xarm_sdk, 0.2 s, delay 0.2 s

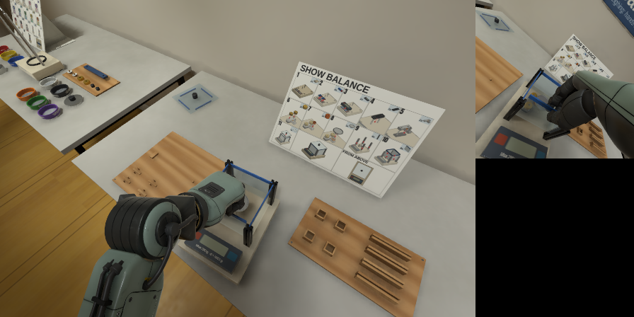R 444 280 170, 10 -2 -100, 94 33 9, 0, tips 20 47 148, 32 63 150, 8 65 150, -13 52 67. Base. Camera 347 68 661, 34 50 -79, 80 -60 -3
arm.set_servo_cartesian([443.5, 279.6, 169.8, 175.1, 2.9, 108.9])
arm.set_gripper_position(0)
arm.move_thumb(20.3, 47.1, 148.2)
arm.move_index(31.7, 62.7, 149.7)
arm.move_middle(8.4, 64.6, 149.6)
arm.move_ring(-13.5, 51.6, 67.0)
base.move(0.0, 0.0, 0.0)

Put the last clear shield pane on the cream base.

arm.set_servo_cartesian([444.5, 279.8, 159.9, 175.0, 2.9, 108.9])
arm.move_thumb(24.8, 65.3, 141.3)
arm.move_index(28.6, 52.4, 145.4)
arm.move_middle(7.5, 56.2, 145.6)
arm.move_ring(-13.5, 51.7, 66.9)
base.move(0.1, 0.0, 0.0)
